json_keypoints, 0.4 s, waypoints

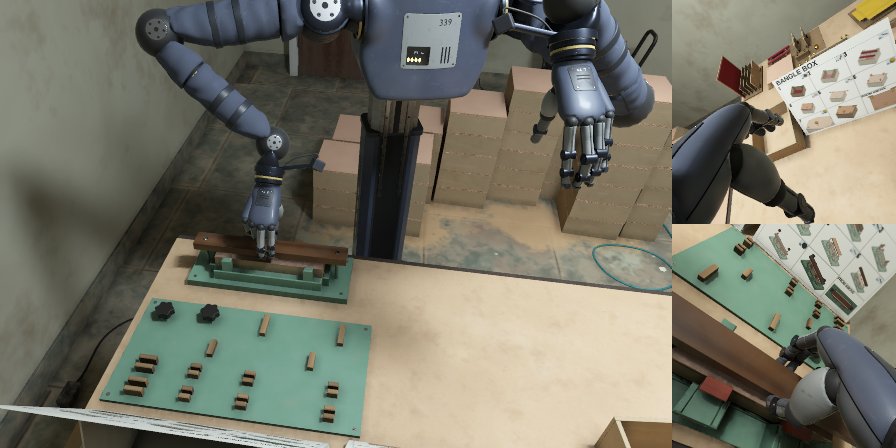R 316 -361 85, 2 -1 -100, 96 -28 2, 34, tips 15 24 124, 24 72 125, 6 73 126, -10 43 56, -22 42 51. L 576 61 463, 0 0 -100, -100 0 0, 96, tips 15 12 123, 21 -106 124, 4 -106 125, -13 -107 122, -28 -104 102. Base. Camera 1207 -367 902, -75 13 -65, 14 99 3
{"right": {"points": [313.8, -359.7, 205.0, 289.8, -353.6, 84.5, 341.5, -368.9, 85.6], "thumb": [15.3, 23.7, 124.2], "index": [24.2, 72.5, 125.3], "middle": [6.1, 73.0, 125.6], "ring": [-10.2, 42.9, 55.6], "little": [-22.1, 41.6, 50.6]}, "left": {"points": [576.0, 61.1, 582.9, 517.9, 61.1, 463.0, 633.9, 61.2, 462.8], "thumb": [15.1, 12.0, 123.1], "index": [21.1, -105.7, 124.2], "middle": [4.0, -106.2, 125.3], "ring": [-12.5, -106.9, 121.5], "little": [-28.1, -104.4, 102.2]}, "base": [0.0, 0.0, 0.000]}

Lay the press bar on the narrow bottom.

{"right": {"points": [313.6, -359.4, 201.2, 296.7, -355.4, 80.9, 334.4, -366.6, 81.6], "thumb": [18.9, 54.6, 113.2], "index": [21.7, 56.0, 121.3], "middle": [5.7, 58.2, 120.7], "ring": [-10.6, 42.4, 56.0], "little": [-21.5, 41.6, 51.0]}, "left": {"points": [575.9, 61.3, 582.9, 517.8, 61.3, 463.0, 633.8, 61.4, 462.9]}, "base": [0.1, 0.0, 0.001]}
